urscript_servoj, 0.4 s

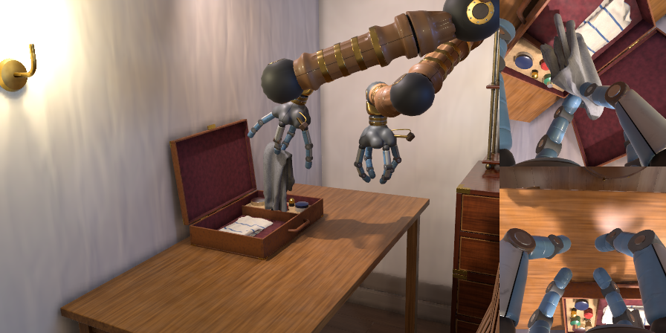R joints -75 68 124 139 130 87 70, 380 -240 978, 0 0 -100, 78 62 0, 52, tips 0 -36 179, 36 0 179, 0 36 179, -36 0 179. L joints 14 72 -93 100 -132 85 172, 689 -118 1088, 40 -6 -91, 10 100 -2, 3, tips 0 8 179, 116 0 177, 2 -15 178, -116 0 177. Torso joints 522. Base. Camera 44 1550 1484, 40 -88 -25, -91 -40 -5
servoj([-1.3069, 1.1800, 2.1579, 2.4292, 2.2652, 1.5219, 1.2138]) # right
rq_move(187) # right
set_thumb([0.000, -0.036, 0.179]) # right
set_index([0.036, 0.000, 0.179]) # right
set_middle([0.000, 0.036, 0.179]) # right
set_ring([-0.036, 0.000, 0.179]) # right
servoj([0.2513, 1.2642, -1.6285, 1.7426, -2.2957, 1.4823, 2.9971]) # left
rq_move(252) # left
set_thumb([0.000, 0.008, 0.179]) # left
set_index([0.116, 0.000, 0.177]) # left
set_middle([0.002, -0.015, 0.178]) # left
set_ring([-0.116, 0.000, 0.177]) # left
set_torso([0.522])
set_base([0.000, 0.000, 0.0000])

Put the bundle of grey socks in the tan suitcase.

servoj([-1.3074, 1.1801, 2.1588, 2.4288, 2.2661, 1.5211, 1.2143]) # right
servoj([0.2583, 1.1896, -1.6178, 1.6781, -2.3309, 1.4612, 2.9348]) # left
rq_move(255) # left
set_thumb([0.000, -0.014, 0.164]) # left
set_index([0.116, 0.000, 0.176]) # left
set_middle([0.000, 0.017, 0.157]) # left
set_ring([-0.115, 0.000, 0.177]) # left
set_base([0.000, 0.000, -0.0001])
